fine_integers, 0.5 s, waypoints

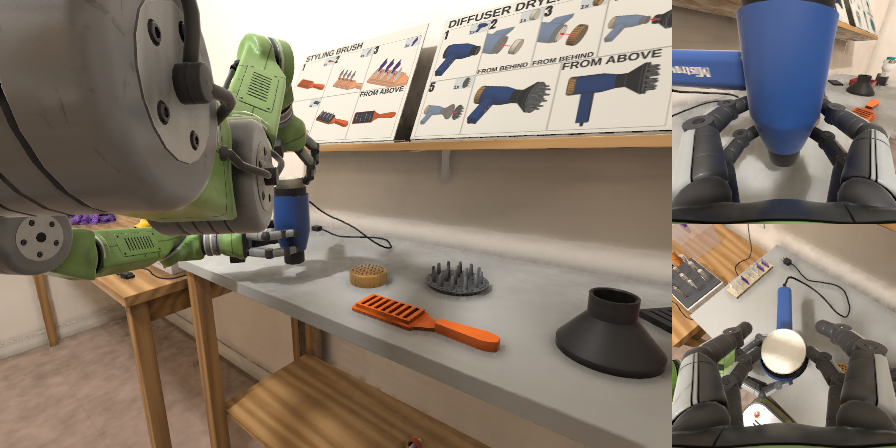R 526 144 231, 57 44 -69, 61 -79 0, 70, tips 18 -43 147, 18 43 146, -18 34 151, -18 -34 151. L 520 144 93, 70 -71 0, -71 -70 0, 68, tips 19 43 146, 18 -42 146, -18 -33 146, -18 35 146. Base. Camera -17 -416 293, 76 61 -22, 62 -78 -4
52580,14364,23076,-25327,-8596,-10816,6972,1813,-4287,14694,1842,4285,14627,-1842,3351,15062,-1842,-3443,15061,51965,14415,9266,17561,-7333,17551,6843,1852,4283,14636,1842,-4160,14626,-1842,-3343,14637,-1842,3476,14638,0,0,0

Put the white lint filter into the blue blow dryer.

52524,14223,22663,-25328,-8599,-10820,7006,1813,-4305,14694,1842,4361,14646,-1842,2334,14942,-1842,-2501,14999,51962,14416,9348,17552,-7365,17583,5377,1842,1504,14069,1942,41,13329,-1742,658,13133,-1742,-624,13038,8,3,1
